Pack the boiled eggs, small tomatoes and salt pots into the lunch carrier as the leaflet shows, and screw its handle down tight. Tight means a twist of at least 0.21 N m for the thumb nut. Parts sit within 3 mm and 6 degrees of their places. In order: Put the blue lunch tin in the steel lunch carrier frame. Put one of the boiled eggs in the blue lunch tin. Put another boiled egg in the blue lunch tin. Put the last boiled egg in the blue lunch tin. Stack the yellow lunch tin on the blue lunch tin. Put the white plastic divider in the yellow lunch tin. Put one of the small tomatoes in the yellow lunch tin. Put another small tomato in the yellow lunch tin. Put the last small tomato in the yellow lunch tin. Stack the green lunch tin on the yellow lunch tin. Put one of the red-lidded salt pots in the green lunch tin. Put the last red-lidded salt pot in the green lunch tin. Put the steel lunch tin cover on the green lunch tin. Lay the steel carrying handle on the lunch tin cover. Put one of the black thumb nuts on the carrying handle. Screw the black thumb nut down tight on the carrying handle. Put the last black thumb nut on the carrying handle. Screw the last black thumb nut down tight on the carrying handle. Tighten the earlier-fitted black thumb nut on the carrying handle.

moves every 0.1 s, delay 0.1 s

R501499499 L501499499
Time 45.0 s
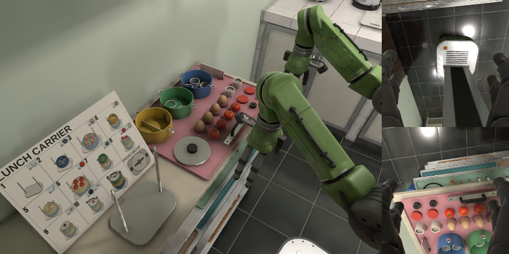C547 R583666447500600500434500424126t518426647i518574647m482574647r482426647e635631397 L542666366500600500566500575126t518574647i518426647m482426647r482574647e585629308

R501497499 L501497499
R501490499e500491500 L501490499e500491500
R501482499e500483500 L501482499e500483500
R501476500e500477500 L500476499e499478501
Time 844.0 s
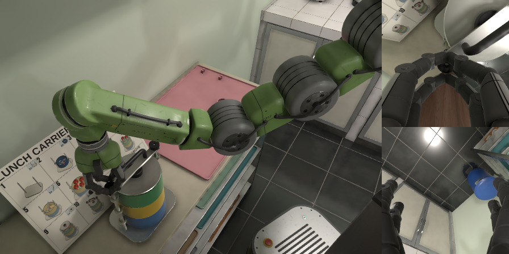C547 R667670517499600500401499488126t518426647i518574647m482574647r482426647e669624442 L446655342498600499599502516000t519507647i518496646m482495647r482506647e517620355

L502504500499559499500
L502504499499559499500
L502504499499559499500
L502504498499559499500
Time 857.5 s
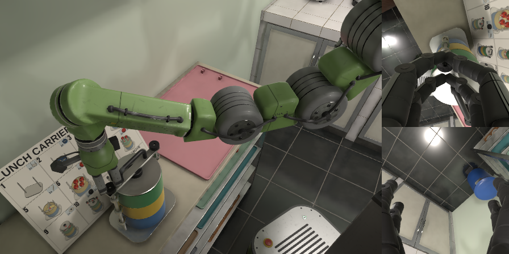C547 R667670517499600500401499488126t518426647i518574647m482574647r482426647e668624442 L446653342500600499441500580000t518505646i518495647m482496647r482507647e520611356

L502498500501443500500
L501499500500442500500
L502500499500442500500
L501499500500442500500
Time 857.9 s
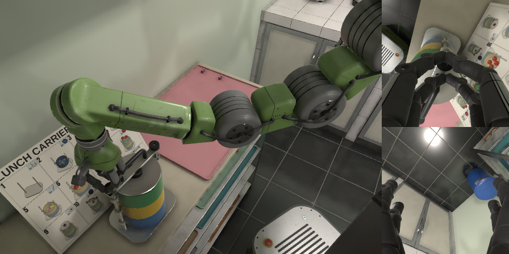C547 R667670517499600500401499488126t518426647i518574647m482574647r482426647e668624442 L446653342500600500401500513000t518505646i518495647m482496647r482507647e519613356

L502499500500442500500
L502498500500443501500
L502499500501443501500e499503500
L501499500501442500500
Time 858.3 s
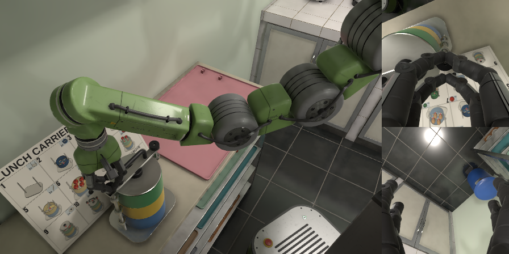C547 R667670517499600500401499488126t518426647i518574647m482574647r482426647e668624442 L446653342499600499424499435000t518505646i518495647m482496647r482507647e518616356

L501499500501442500500e498499500
L502499500500442500500
L502499500500442500500e500500500
L502499499500442500500
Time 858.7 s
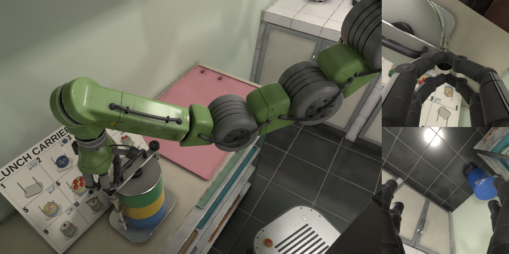C547 R667670517499600500401499488126t518426647i518574647m482574647r482426647e669624442 L446653342499600500496500400000t518505646i518495647m482496647r482507647e518616356

L501499499500442501500
L502499499501442501500
L502499500501442501500
L502498499501442500500
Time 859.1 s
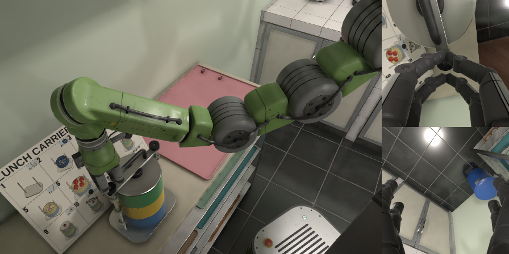C547 R667670517499600500401499488126t518426647i518574647m482574647r482426647e669624442 L446653342499600499571500430000t518505646i518495647m482496647r482507647e518617356

L502499499500446500500t500490495i500518491m500516491r500481490
L501499496500465500500t500497497i500509494m500508495r500490494
L501501494t500510500i500492498m500491499r500506498
L501500492t500516500i500480500m500480500r500518500
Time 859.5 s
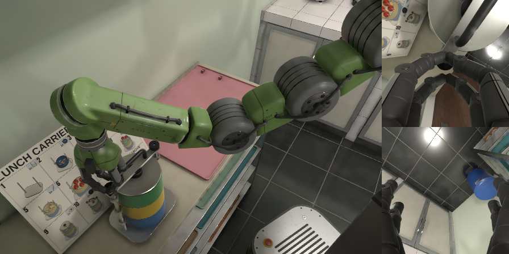C547 R667670517499600500401499488126t518426647i518574647m482574647r482426647e669624442 L446653341500600499600500493000t518506646i518495647m482495647r482506647e517618355

L502500492t500518501i500479501m500480500r500519500
L502499492m500485501r500515501
L502500493
Li500498500
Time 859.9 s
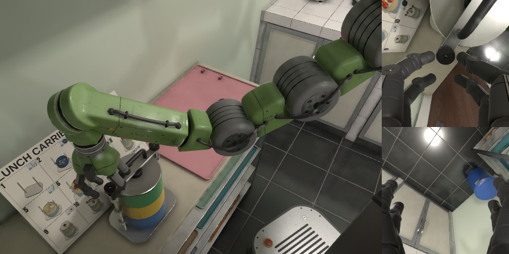C547 R667670517499600500401499488126t518426647i518574647m482574647r482426647e669624442 L446654338500600499600500495032t518524647i518476647m482477646r482523647e517618354

L501499498
Lm500499500
Le503495500
hold
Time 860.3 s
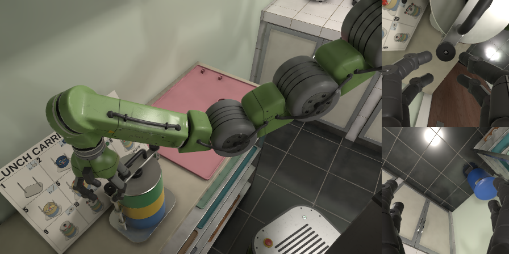C547 R667670517499600500401499488126t518426647i518574647m482574647r482426647e669624442 L446654337500600499600500495036t518526647i518474647m482475647r482526647e517617353

hold
hold
L502505501
L502510501
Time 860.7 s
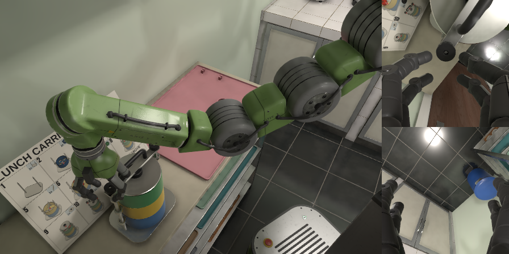C547 R667670517499600500401499488126t518426647i518574647m482574647r482426647e668624442 L446654337499600499600500495036t518526647i518474647m482474647r482526647e517617353

L502511501
L501508500
hold
L502501500
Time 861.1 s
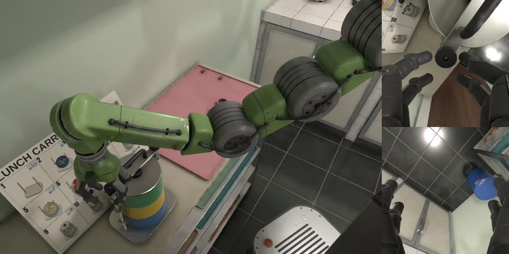C547 R667670517499600500401499488126t518426647i518574647m482574647r482426647e668624442 L446659338500600499600500495036t518526647i518474647m482474647r482526647e518619353

hold
hold
Lt500497500i500503500m500503500r500497500
Lt500495500i500505500m500505500r500495500
L502498499t500495500i500505500m500505500r500495500
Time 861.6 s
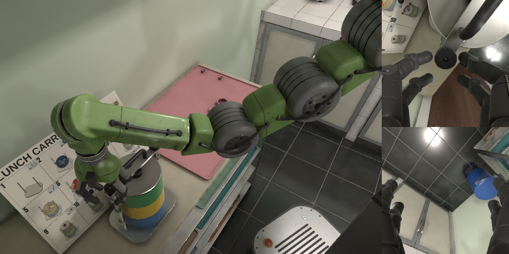C547 R667670517499600500401499488126t518426647i518574647m482574647r482426647e668624442 L446659338500600499600500495033t518524647i518475647m482475647r482525647e518619354

Lt500495500i500505500m500505500r500495500
Lt500497500i500505500m500505500r500495500
Lt500500499i500501500m500505500r500495500
Lm500505500r500495500
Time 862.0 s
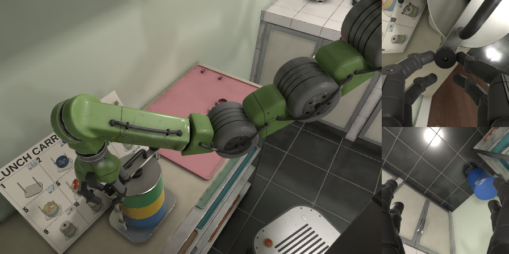C547 R667670517499600500401499488126t518426647i518574647m482574647r482426647e668624442 L446659337500600499600500495026t518521647i518479647m482481647r482519647e518619353

Li500500499m500505500r500495500
Lm500505500r500495500
Lt500501501m500505500r500495500
Lm500506500r500495500
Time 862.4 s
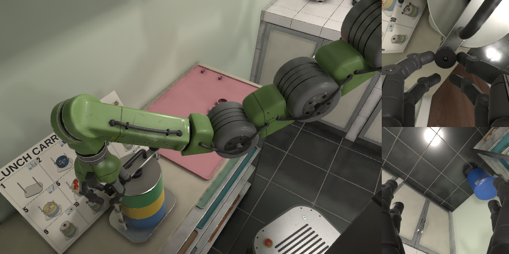C547 R667670517499600500401499488126t518426647i518574647m482574647r482426647e669624442 L446659337500600499600500495028t518522646i518478647m482487647r482513647e518619353

Lm500506500r500495500
Lm500506500r500495500
Lm500505500r500495500
Lt500489496i500513496m500512494r500488494
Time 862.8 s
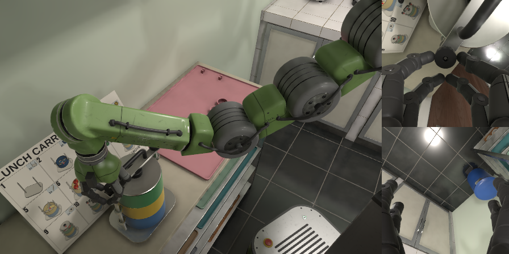C547 R667670517499600500401499488126t518426647i518574647m482574647r482426647e669624442 L446659337500600499600500495029t518523647i518478647m482493647r482508647e518619353

Lt500480492i500526489m500524485r500476485
Lt500474488i500535482m500532477r500468477
Lt500476489r500469479
Lt500476489i500534483
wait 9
L501498499500501501500
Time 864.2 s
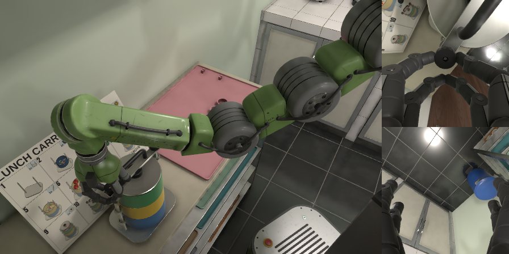C547 R667670517499600500401499488126t518426647i518574647m482574647r482426647e669624442 L446659337500600499600500494023t518519646i518480646m482496645r482505645e518619354

L500498499500507500500
L499498499500514500500
L499498500500519500500
L499499500500518500500
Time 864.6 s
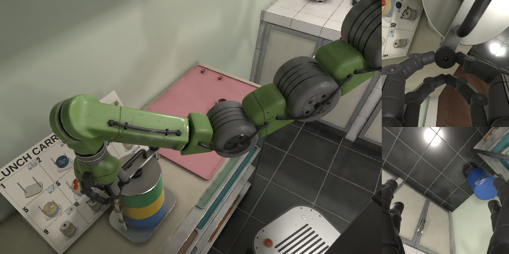C547 R667670517499600500401499488126t518426647i518574647m482574647r482426647e669624442 L445659337499600499598500481022t519519646i518481646m482496645r482505645e518619353

L500499500500512500500
hold
hold
L501498501500508500500
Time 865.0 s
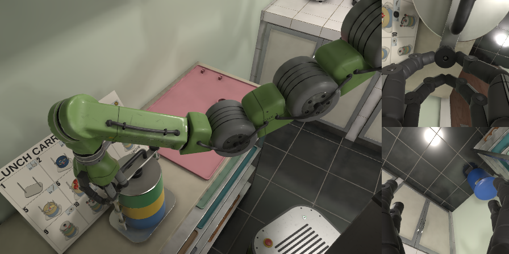C547 R667670517499600500401499488126t518426647i518574647m482574647r482426647e669624442 L444659337499600499595500468021t519518646i518481646m482496645r482505645e517618354

L500498501500516500500
L499498501501520500500
L499498501501520500500
L499498502500520501500
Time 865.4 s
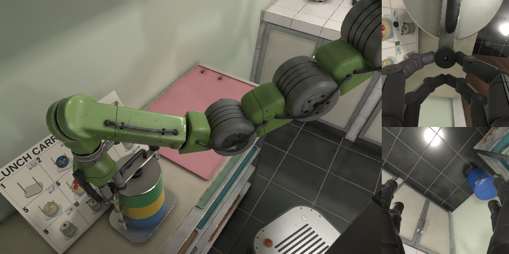C547 R667670517499600500401499488126t518426647i518574647m482574647r482426647e668624442 L444659338500600500586500449021t519518646i518481646m482496645r482505645e517617354

L499498502500518501500
L500499501500512500500
hold
hold
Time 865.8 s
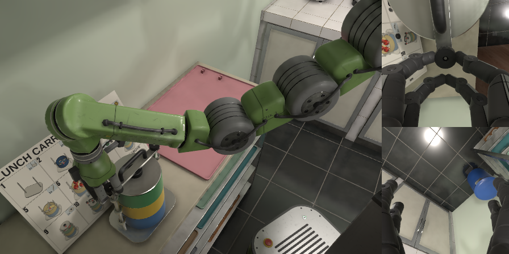C547 R667670517499600500401499488126t518426647i518574647m482574647r482426647e669624442 L443659339499600500574500433021t519518646i518481646m482496645r482505645e516617354

L501499501500509500500
L500498502500516500500
L500498502500520500500
L500498502500519501500
